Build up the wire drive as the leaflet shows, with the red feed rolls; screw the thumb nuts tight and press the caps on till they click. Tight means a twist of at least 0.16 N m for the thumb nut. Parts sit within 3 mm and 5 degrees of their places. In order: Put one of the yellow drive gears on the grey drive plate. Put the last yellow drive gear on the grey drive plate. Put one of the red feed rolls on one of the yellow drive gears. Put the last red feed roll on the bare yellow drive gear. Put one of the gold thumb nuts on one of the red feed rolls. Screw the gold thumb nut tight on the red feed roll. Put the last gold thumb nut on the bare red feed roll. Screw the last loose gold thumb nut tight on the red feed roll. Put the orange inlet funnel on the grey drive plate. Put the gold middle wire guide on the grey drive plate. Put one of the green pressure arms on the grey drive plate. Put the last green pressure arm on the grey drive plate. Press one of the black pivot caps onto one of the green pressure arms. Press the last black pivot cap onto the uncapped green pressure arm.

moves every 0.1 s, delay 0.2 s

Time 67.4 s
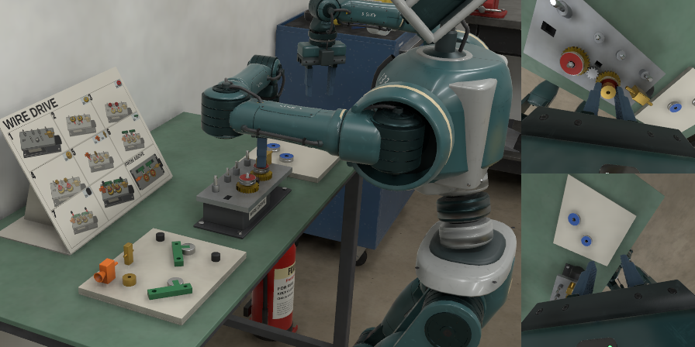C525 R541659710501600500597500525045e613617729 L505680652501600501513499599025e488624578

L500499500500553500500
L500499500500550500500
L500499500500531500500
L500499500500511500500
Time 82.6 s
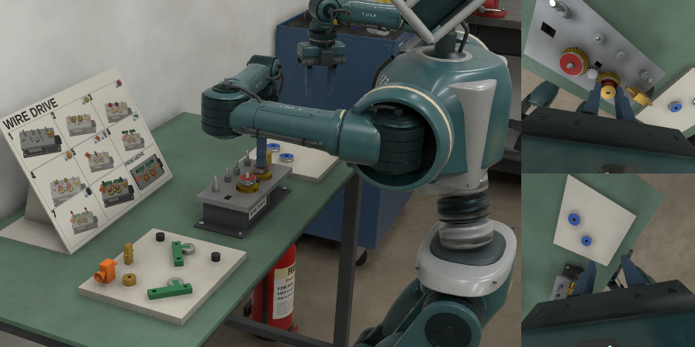C525 R541660710501600500597499525045e613617729 L505680652501600500514499599025e488624578

L501500500500554500500
L501499500500550500500
L501499500500531500500
L501499500500511500500
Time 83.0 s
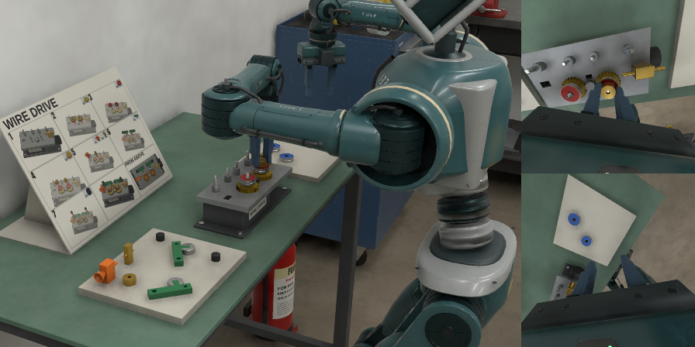C525 R541660710501600500597499525045e613617729 L506680652501600499581500559025e488624578

hold
hold
L501499500500500500514
L501499500500500500507
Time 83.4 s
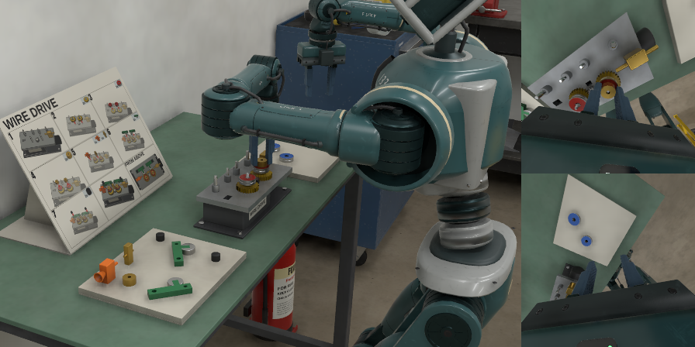C525 R541660710501600500597499525045e613617729 L506680652501600499594500534025e488624578

hold
hold
L499501500500496500500
L499500500500477500500
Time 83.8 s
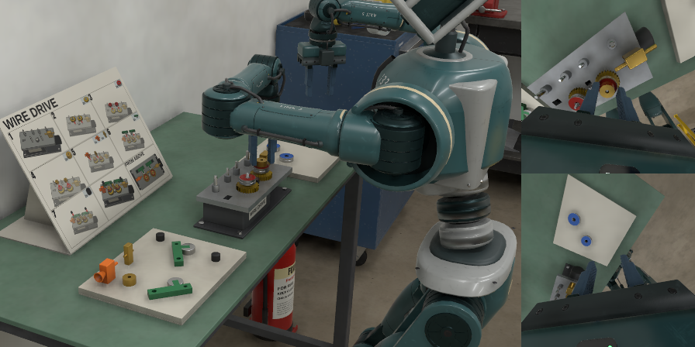C525 R541659710501600500597500525045e613617729 L506680652501600499594500534032e488624578

L500500499500457500500
L500500500501448500500
L500500500501447500500
L500500500500447500500
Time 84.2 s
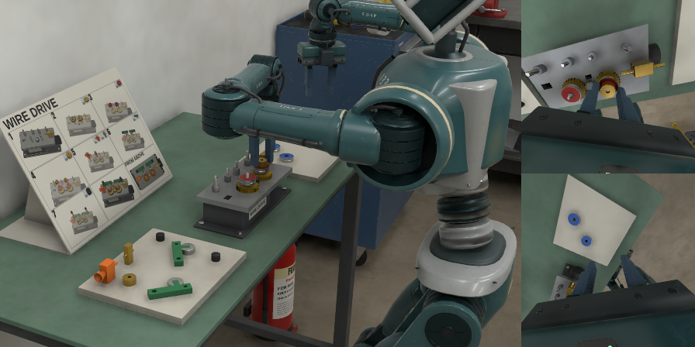C525 R541659710501600500597500525045e613617729 L506680652501600500571500570032e488624578

L500500500500446500500
L500500500500446500500e500497500
L500500500500447500500
L500500500500447500500
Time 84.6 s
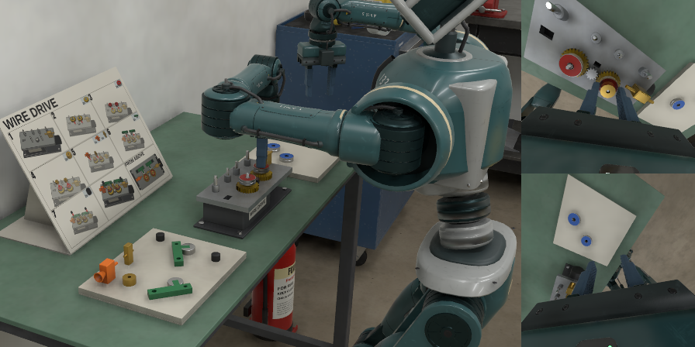C525 R541659710501600500597500525045e613617729 L505680652501600501498499600032e488624578

L500501500500447499500
L500500500500446500500
L500500500500446500500
L500500500500447500500
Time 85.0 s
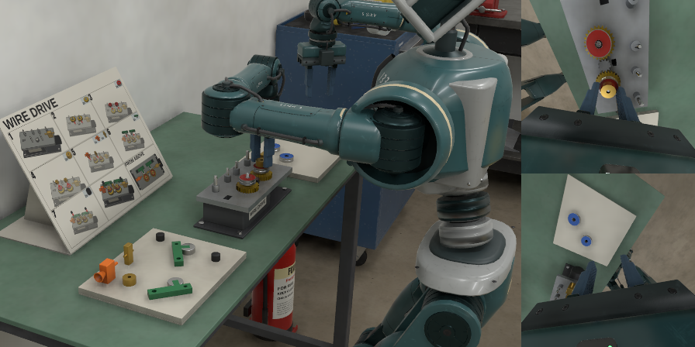C525 R541660710501600500597499525045e613616729 L505680652501600501427500568032e488623578

L500500500501447500500
L500500500500447500500
L500500500500447500500
L500500500500447500500e500495499
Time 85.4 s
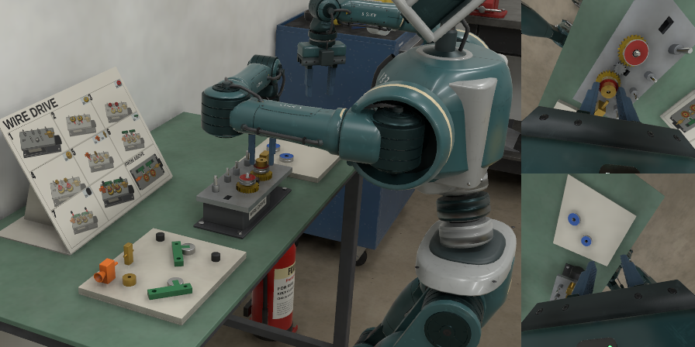C525 R541660710501600500597500525045e613616729 L505680651499600501400499494032e488623578

L500500500500446500500
L500499500500446500500
L500500500500447500500
L500500500500447500500
